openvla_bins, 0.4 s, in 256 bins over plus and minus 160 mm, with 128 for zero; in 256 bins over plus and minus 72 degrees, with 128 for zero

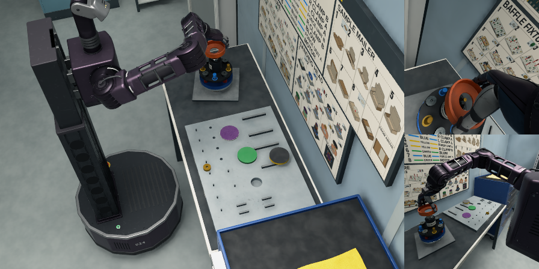R 49 -357 2013, 5 62 78, 88 -40 25, 81, tips 13 -13 102, 18 89 104, 3 88 106, -11 84 102, -23 83 88. Base. Camera 1577, -7 -62 -78

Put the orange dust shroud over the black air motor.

128 130 130 128 128 128 235 128 128 128 128 128 128 128 128 128 128 128 128 128 128 128 128 128 128
